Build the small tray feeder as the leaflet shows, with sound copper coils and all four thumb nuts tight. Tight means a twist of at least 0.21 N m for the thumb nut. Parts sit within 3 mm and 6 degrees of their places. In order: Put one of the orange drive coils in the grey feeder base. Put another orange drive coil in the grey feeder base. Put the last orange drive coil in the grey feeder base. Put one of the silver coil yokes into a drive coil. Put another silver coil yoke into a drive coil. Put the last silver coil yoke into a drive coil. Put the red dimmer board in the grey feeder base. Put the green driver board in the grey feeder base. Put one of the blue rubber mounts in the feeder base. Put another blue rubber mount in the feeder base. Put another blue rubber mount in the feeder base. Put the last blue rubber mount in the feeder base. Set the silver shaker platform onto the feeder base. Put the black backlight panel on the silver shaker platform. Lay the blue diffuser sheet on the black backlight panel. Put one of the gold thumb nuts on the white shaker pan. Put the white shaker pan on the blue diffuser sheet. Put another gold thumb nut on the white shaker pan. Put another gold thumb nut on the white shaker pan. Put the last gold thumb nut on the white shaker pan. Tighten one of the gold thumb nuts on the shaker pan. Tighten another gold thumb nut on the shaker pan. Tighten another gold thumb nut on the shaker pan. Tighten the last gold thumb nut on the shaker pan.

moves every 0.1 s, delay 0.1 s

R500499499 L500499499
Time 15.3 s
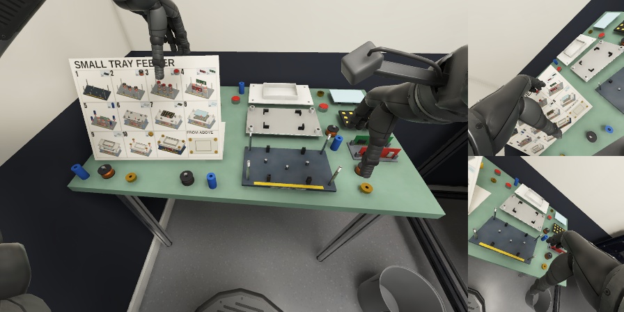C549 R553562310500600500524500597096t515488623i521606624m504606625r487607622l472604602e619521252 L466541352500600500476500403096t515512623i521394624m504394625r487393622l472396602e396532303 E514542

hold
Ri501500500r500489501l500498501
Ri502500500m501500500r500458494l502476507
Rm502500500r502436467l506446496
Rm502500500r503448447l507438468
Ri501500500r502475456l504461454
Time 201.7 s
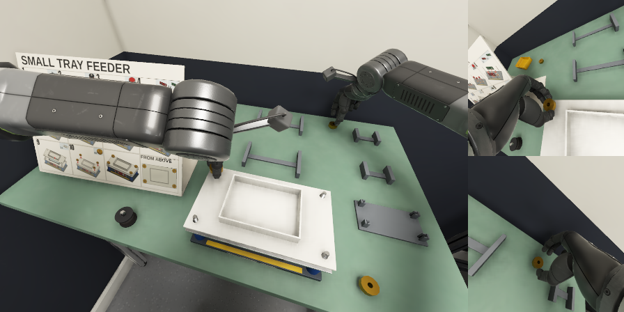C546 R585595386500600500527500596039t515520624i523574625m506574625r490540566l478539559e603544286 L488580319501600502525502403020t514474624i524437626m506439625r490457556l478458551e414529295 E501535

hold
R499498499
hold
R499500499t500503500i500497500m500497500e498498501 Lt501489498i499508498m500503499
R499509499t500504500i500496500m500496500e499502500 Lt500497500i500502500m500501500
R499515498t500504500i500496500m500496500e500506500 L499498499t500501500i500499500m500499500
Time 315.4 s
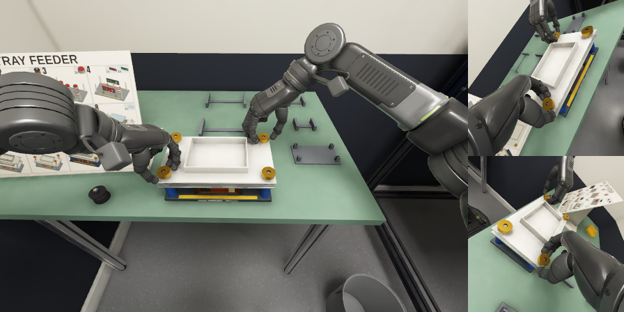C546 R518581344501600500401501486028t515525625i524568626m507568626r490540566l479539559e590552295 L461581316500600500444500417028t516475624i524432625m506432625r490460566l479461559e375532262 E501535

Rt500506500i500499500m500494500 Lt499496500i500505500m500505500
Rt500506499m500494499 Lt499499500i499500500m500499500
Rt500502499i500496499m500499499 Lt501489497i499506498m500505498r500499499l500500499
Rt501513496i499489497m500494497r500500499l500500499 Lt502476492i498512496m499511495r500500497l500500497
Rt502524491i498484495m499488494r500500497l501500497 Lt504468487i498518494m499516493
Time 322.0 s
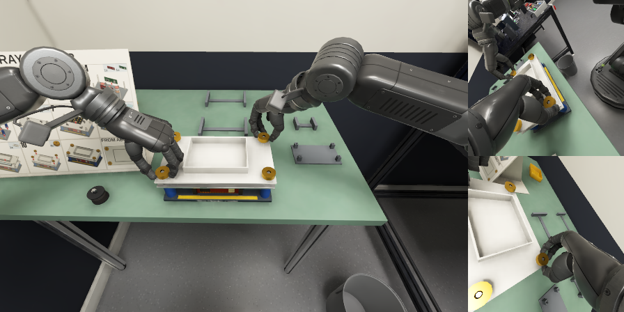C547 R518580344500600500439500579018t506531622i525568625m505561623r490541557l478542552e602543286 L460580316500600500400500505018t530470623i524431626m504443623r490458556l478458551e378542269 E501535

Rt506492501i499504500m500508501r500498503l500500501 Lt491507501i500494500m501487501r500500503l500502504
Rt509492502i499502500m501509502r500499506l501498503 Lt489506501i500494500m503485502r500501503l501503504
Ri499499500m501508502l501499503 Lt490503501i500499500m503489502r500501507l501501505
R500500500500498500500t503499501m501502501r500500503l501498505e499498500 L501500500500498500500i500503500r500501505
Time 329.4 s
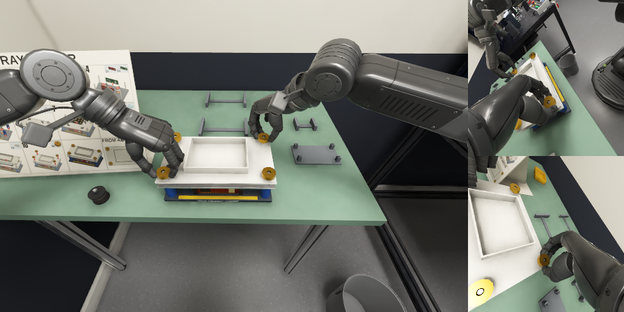C546 R518581344500600500437500578016t505532623i524564625m505561624r490541557l478541552e602541286 L460581316501600500400501503016t527468623i524433626m505443623r490460558l479460552e378543270 E501535

R497498495i497481493m500494497r500501499 Lt485472488m501503498r500499499l500499499
Rt515528488i497482493m500494497 Lt490474489i497520493
Rt508513497i498492498m500497499 L501498494t494489497i499509498m500501499
R497497495t500499500i499500500m500500501 Lt500501500i500499500m500500499r500501501l500501501
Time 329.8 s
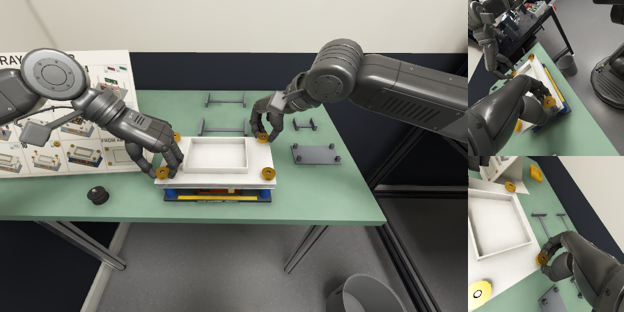C546 R518581344500600501439499579014t509533623i525565625m506559623r490542556l478542551e602540286 L460581316501600500400501505016t526469623i524433626m505443623r490459557l478459551e378543270 E501535

Rt500499500i500501500m500501500r500500501 L501497494m500499500
R497497495t501499500i500502500m500501500 L501497494500501501500t500502500i500498500m501498500
R497490494t501499500i500502500m500502499 L502489494500498501500t499502500i500499500m501497500
R498479492t502500500i500501500m500500499 L502479495499494501500t499501500m501499500
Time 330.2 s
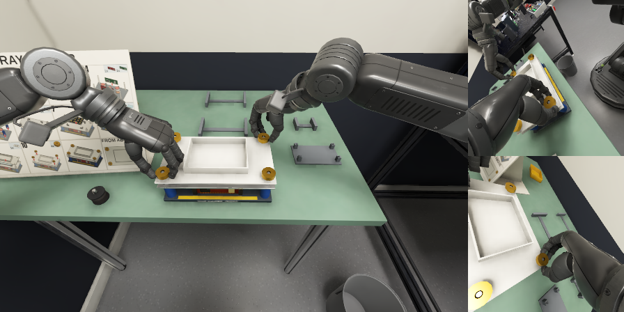C546 R518580344500600500439500579019t507531623i524567626m506561624r490542557l478542551e602540286 L460580316500600500400500505019t527471623i525431626m504442623r490460558l478460552e378543270 E501535

R498474482500496500500t504493500i500506500m500506500r500499502l500499502e501487496 L501476501500486500500t496506501i500496500m501492500r500500502l501500502e500486497
R499478468500493499500t505492501i500505500m501506500l500499503 L500482511500476500500t493506501i499498500m501491501r500500504l501501502
R500485460499492499500t505493501i500502500m500507502r500499506l501498506 L500489517500469500500t492505501r500501504l501501505
R501490456499492500500t504497501l500499504 L501492519500468500500t493502500i499501499m501496501r500499504
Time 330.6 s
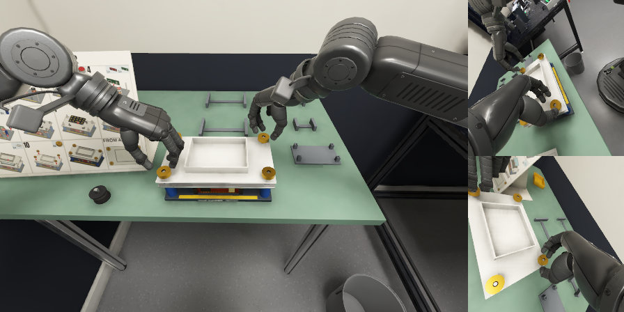C546 R518572336501600501434500575032t511524624i524573626m506569624r490541559l478541553e605536284 L461573319500600500402500480031t522476624i524428626m505432624r490460560l479461554e378538269 E501535

R501495455499492500500 L502493520500467500500t495501500r500499504l500500503
R501501456500492500500r500500502l500500502e515500487 L502494519500468500500m500499501r500499503l500500503
R501510468500493500500m500501500r500500502e511503491 L501494519501468501500l500500502e505484503
R501518483499495500500 L501495519501468501500t499500500r500500501e510483506
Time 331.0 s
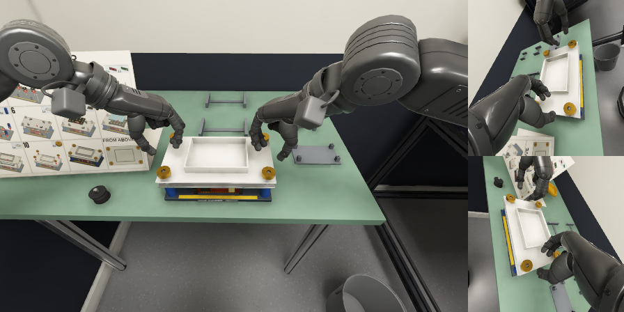C546 R518571318501600501426500567034t514522625i524571626m506571625r490540564l478540557e611536279 L461570327500600499421500438034t516478624i523429625m506429625r490459565l479461559e379534269 E501535

R500517493499497500500i499500500r500500502l500500502 L501496519501467500500r500500501e512484508
Rt501500500 L501497520500467500500e514486511
L501498519500468500500e517485513
Rl501499501 L501499519501468500500e521484515
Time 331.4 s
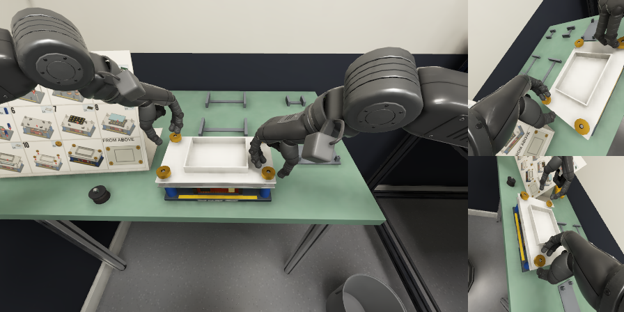C546 R518576315501600500424500565035t515522625i523571626m506572625r490540566l478540559e612538278 L461569336500600499458499409034t515478624i523429625m506429626r490459566l479461559e385527273 E501535

L501503518501468500500
L501507516500468500500
L501513511500469500500
L501517505501472501500
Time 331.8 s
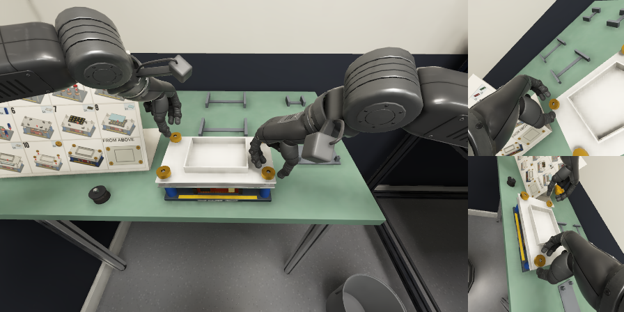C546 R518576315501600500424500565035t515522625i523571626m506572625r490540566l479539560e612538278 L461572344500600499502499400034t515478624i523429625m506429626r490459566l479461559e393523280 E501535

L500513501501481501500
hold
L499500499500498500500
R500499499
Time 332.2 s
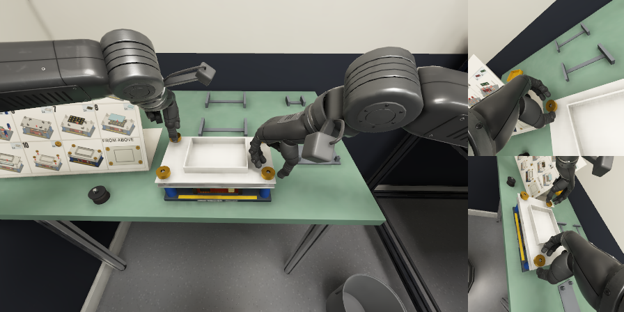C546 R518576315501600500424500565035t515522625i523571626m506572625r490540566l479539560e611538278 L461576345500600500524500403034t515478624i523429625m506429626r490459566l479461559e397523282 E501535

hold
R500501499 L500501499
R499506499 L500506499
R498510498500499500500 L499510498e500502501
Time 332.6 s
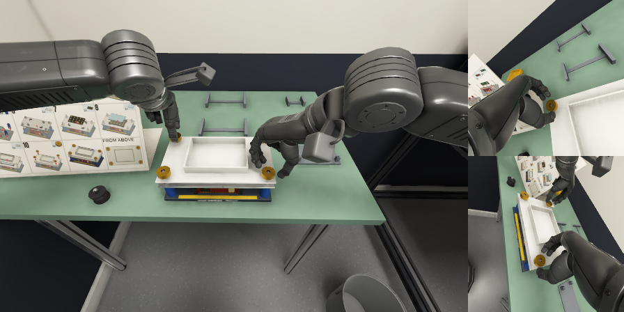C546 R518577315501600500424500565035t515522625i523571626m506572625r490540566l479539560e612539279 L461577345500600500524500403034t515478624i523429625m506429626r490459566l479461559e397524283 E501535

R499510498 L499510499
R500507499 L499506499
hold
R500500499
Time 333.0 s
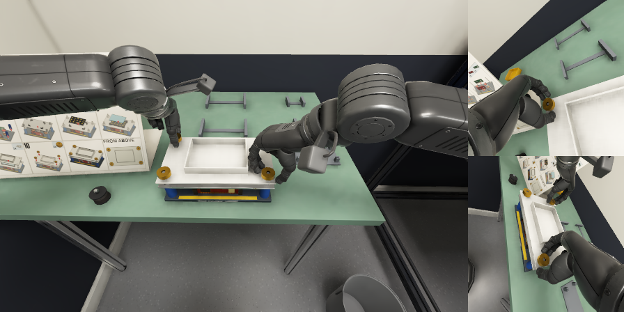C546 R518581315501600500423500564035t515522625i523571626m506572625r490540566l479539560e612541279 L461581345500600500524500403034t515478624i523429625m506429626r490459566l479461559e397525283 E501535

Rt500502500i500498500m500499500 Lt500499500m500502500
Rt500506500i500494500m500495500 Lt500495500i500504500m500505500
L500499499m500505500
Rt500505500i500494500m501495500 Lt500495500i500504500m500505500
